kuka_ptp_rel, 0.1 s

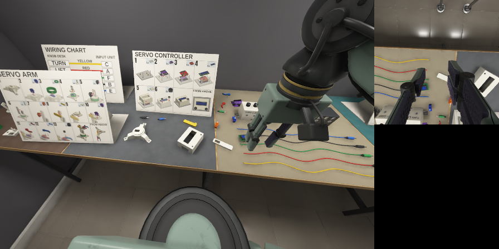R joints 108 110 -45 127 -47 110 -147, 436 -161 215, 1 -2 -100, -2 100 -2, 37. Torso joints 574. Base. Camera 234 8 482, 66 7 -75, 10 -99 0

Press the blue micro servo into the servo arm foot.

PTP_REL {A1 -3.56, A2 0.52, A3 -4.30, A4 -2.24, A5 -2.30, A6 -1.29, A7 -0.03}
GRIP(22.1)
